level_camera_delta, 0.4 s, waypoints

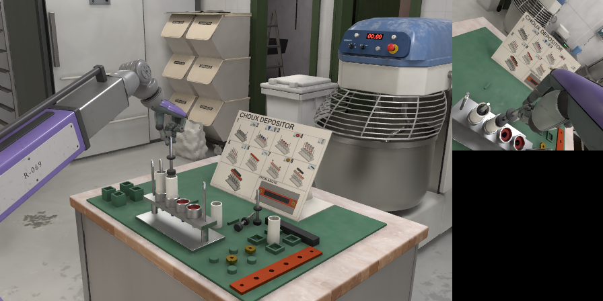R -161 369 1285, 0 100 0, 74 0 67, 0, tips 16 41 122, 16 61 122, 7 34 77, -8 28 64, -17 31 56. Base. Camera 1550, 0 30 95, 100 0 0

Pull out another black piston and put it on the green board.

R536486517500495500500t501513495i501490497m500499494r500500498l501500501 B500500500
